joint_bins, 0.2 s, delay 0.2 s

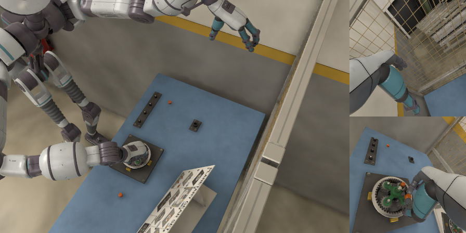R joints 94 51 -80 98 94 -52 -27, 731 -154 79, 1 1 -100, 39 92 1, 3, tips 24 40 133, 28 72 136, 9 56 79. L joints 127 8 -35 42 22 -100 15, 953 189 666, 7 17 -98, -98 -15 -10, 119, tips 21 14 152, 30 -130 154, 6 -130 154. Torso joints 482. Camera 1253 -597 1458, -31 45 -84, 83 56 -1

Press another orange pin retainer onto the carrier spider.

128 127 128 127 128 128 128 0 128 128 128 128 128 128 128 128 128 128 128 128 126 128 129 128 255 128 128 128 128 128 128 128 128 128 128
